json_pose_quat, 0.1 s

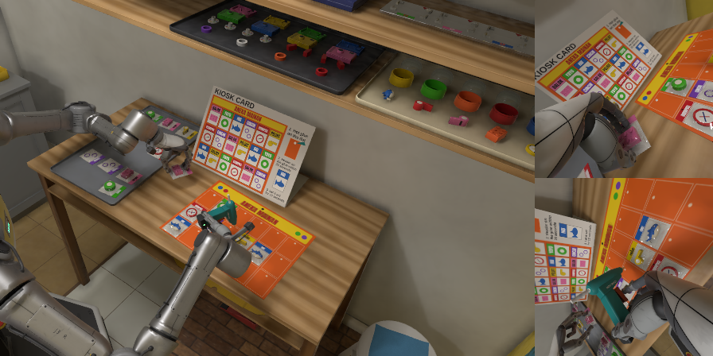R 630 -200 125, -12 99 3, 42 8 -90, 44, tips 14 26 137, 28 110 136, 4 63 129, -14 65 127. L 642 96 86, -1 0 -100, -100 -3 1, 41, tips 14 -22 134, 26 -79 135, 7 -80 136, -11 -47 61. Base. Camera 282 -952 1063, 43 60 -68, 86 -51 9
{"right": {"position": [0.630, -0.200, 0.125], "rotation": [0.709, -0.668, -0.194, -0.115], "gripper": 0.044, "thumb": [0.014, 0.026, 0.137], "index": [0.028, 0.110, 0.136], "middle": [0.004, 0.063, 0.129], "ring": [-0.014, 0.065, 0.127]}, "left": {"position": [0.642, 0.096, 0.086], "rotation": [0.004, 0.717, -0.697, -0.003], "gripper": 0.041, "thumb": [0.014, -0.022, 0.134], "index": [0.026, -0.079, 0.135], "middle": [0.007, -0.080, 0.136], "ring": [-0.011, -0.047, 0.061]}, "base": [0.000, 0.000, 0.000]}

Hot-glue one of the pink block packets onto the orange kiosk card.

{"right": {"position": [0.629, -0.200, 0.126], "rotation": [0.708, -0.668, -0.196, -0.115], "gripper": 0.029, "thumb": [0.022, 0.064, 0.126], "middle": [0.005, 0.048, 0.120], "ring": [-0.012, 0.048, 0.119]}, "left": {"position": [0.672, 0.041, 0.086], "rotation": [0.000, 0.778, -0.629, -0.002], "gripper": 0.027, "thumb": [0.014, -0.037, 0.131], "index": [0.025, -0.072, 0.134], "middle": [0.007, -0.073, 0.133], "ring": [-0.011, -0.046, 0.060]}}
